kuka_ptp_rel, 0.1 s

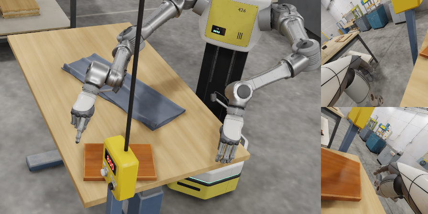R joints 59 35 -34 49 40 -48 20, 915 -380 68, 21 0 -98, 98 -2 21, 0, tips 27 85 102, 31 119 131, 5 44 70, -11 41 63. L joints 89 38 -96 74 63 -54 84, 848 130 110, 1 -8 -100, -97 -22 1, 45, tips 14 -20 134, 25 -81 135, 6 -81 136, -11 -82 131. Torso joints 653. Camera 2057 150 1143, -79 -17 -59, -30 95 13

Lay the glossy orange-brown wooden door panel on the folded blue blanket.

L: PTP_REL {A1 0.00, A2 -0.14, A3 0.01, A4 -0.21, A5 0.06, A6 0.01, A7 -0.08}
L: GRIP(45.3)
